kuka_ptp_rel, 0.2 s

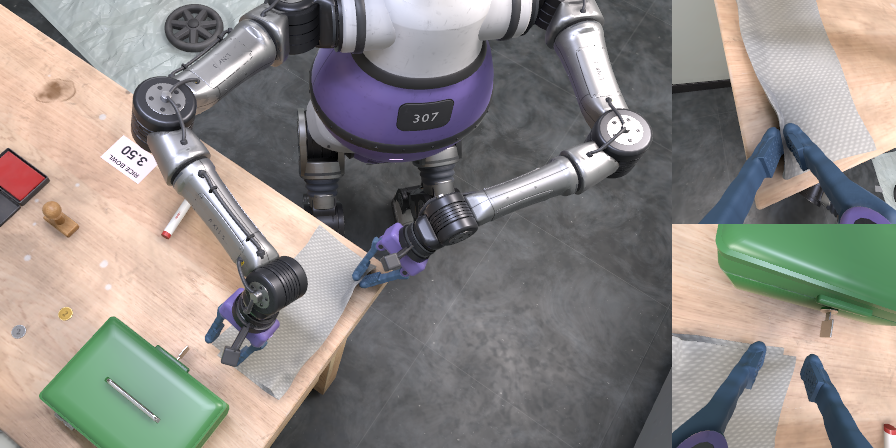R joints 107 48 -112 80 77 -89 -102, 590 -444 51, 13 -44 -89, -74 -64 20, 40. L joints 90 3 -96 81 -86 42 36, 491 -189 19, 11 -66 -74, -68 -59 42, 2. Torso joints 154. Camera 878 -371 1108, -41 12 -90, 16 98 6

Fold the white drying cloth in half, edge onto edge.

R: PTP_REL {A1 -1.71, A2 -6.99, A3 0.98, A4 -6.94, A5 0.83, A6 -1.33, A7 -0.52}
L: PTP_REL {A1 0.02, A2 0.01, A3 -0.01, A4 0.03, A5 -0.02, A6 -0.01, A7 0.05}
L: GRIP(0.0)
